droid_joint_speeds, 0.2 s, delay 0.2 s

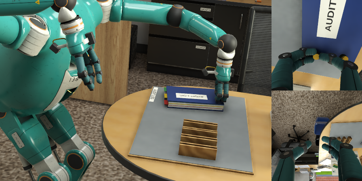R joints 90 128 -43 122 118 -75 -77, 415 -394 1033, 36 8 -93, -25 97 -1, 27, tips 0 -23 146, 12 21 147, -12 21 147. L joints 102 57 -73 68 -91 84 152, 633 248 778, 0 0 -100, -45 89 0, 7, tips 0 14 129, 12 -8 130, -12 -13 131. Torso joints 368. Base. Camera 971 -1397 1521, -36 84 -40, 91 42 6

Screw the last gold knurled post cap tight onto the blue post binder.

[0.00, 0.00, 0.00, 0.00, 0.00, 0.00, 0.00, 0.79, 0.000, 0.000, 0.000, 0.000, 0.000, 0.000, 0.000, 0.000, 0.000, -0.01, 0.01, 0.01, 0.01, -0.01, 0.00, -1.38, 1.00, 0.000, 0.017, 0.018, 0.000, -0.012, 0.010, 0.000, -0.015, 0.012, 0.000, 0.000, 0.000, 0.00]
